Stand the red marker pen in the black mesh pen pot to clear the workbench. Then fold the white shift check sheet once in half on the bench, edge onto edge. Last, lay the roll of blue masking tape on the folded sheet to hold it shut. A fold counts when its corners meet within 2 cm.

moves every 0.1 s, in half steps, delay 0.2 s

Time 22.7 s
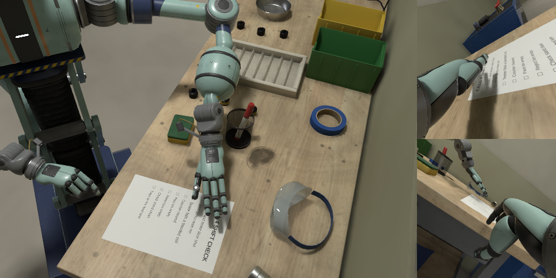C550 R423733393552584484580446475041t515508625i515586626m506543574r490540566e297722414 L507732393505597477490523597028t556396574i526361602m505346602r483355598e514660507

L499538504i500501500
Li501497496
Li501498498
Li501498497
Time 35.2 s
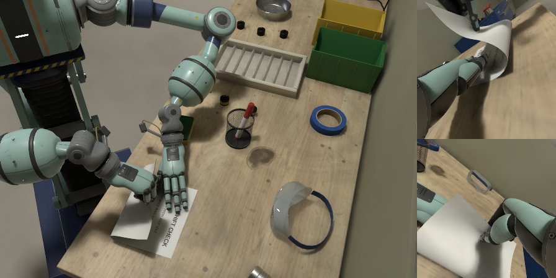C550 R470711377517598495595482473000t515540625i516553626m506545563r490543556e356676383 L481742402506597475489525596030t556396574i527357596m504347602r483355598e512671509

hold
hold
L499506504
hold
L499504504
hold
hold
L499506504m500505506
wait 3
Lm500505505
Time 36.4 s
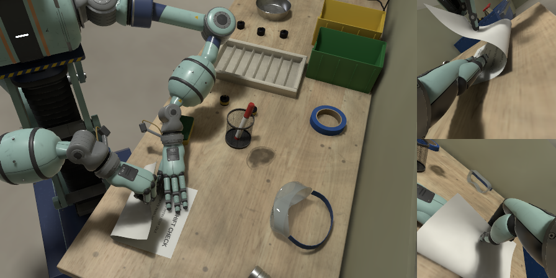C550 R470711377517598495595482473000t516540625i516553626m506545563r490543556e356676383 L481742402506597475489525596030t556396574i527357596m504346601r483355598e512672509

hold
hold
Lm500506506
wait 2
L499504504
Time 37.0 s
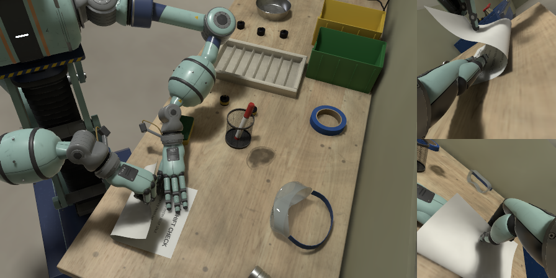C550 R470711377517598495595482473000t516540625i516552626m506545563r490543556e356676383 L481742402506597475489525596030t556396574i527357596m504346601r483355598e512672509

L499498504m500506507
L499484504
L503474505
L512472508
L525476529502502501500m500497497
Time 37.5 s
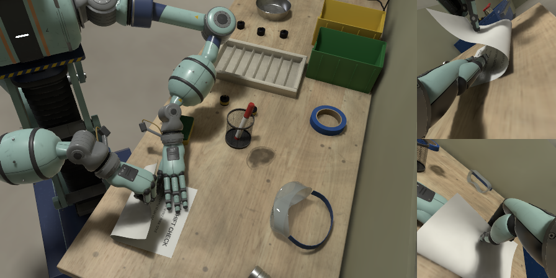C550 R470711377517598495595482473000t516540625i516552626m506545563r490543556e356676383 L481741402505597476488524596029t556396574i527357596m504349605r483355598e512671509

L535478563500508500500m500495495
R501498504 L541478590500512500500m500495495
R505498504 L545480600502514501500
R511500504 L537478597502514501500
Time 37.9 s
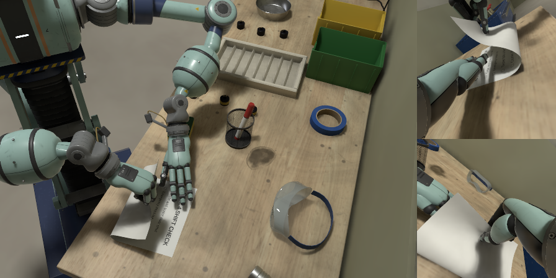C550 R470711377517598495595482473000t516540625i516552626m506545563r490543556e356676383 L485736408505597477491523597029t556396574i527357596m504349605r483355598e512665517

R520504498 L527476594502516501500m500498498
R526506496 L500470582502522501500
R533506496 L459464557500528500500
R533506496e544486520 L426460538500534500500
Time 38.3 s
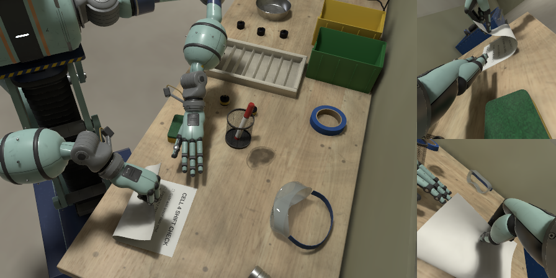C550 R473712376517598495595483473000t516540625i516552626m506545563r490543556e358676385 L494731429502597478502522597030t556396574i527357596m504346602r483355598e507654539

R526504498e539480516 L408458526502536501500
R515500498e529486513 L419466519502530501500
R506498502 L455482511
hold
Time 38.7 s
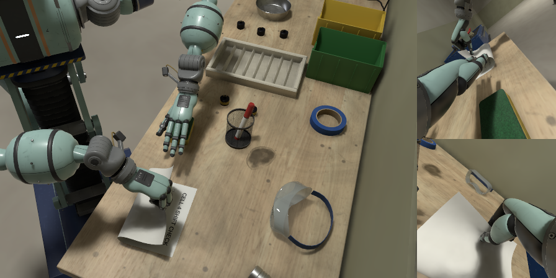C550 R479713375517599495595483473000t516540625i516552626m506545563r490543556e365673387 L481722438497597478523522595030t556396574i527357596m504346601r483355598e503647547

hold
hold
hold
L493498483
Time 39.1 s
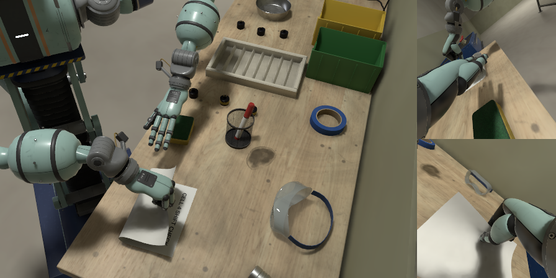C550 R481713374517598495595482473000t516540625i516552626m506545563r490543556e366672388 L476720439496598478529522593030t556396574i527357596m504346601r483355598e503646547

L488498463
L483500440498502499500
L477500424
L474498415
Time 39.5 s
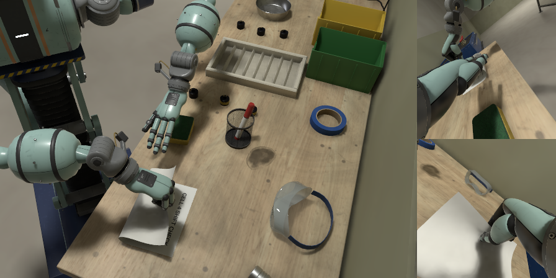C550 R480713374517598495595482473000t516540625i516552626m506545563r490543556e366672388 L475720435496598478529522593030t556396574i527357596m504346601r483355598e505648544

L473498412497500501500
L479504414
L484516424e514548395
L491526447498500499500e507532416
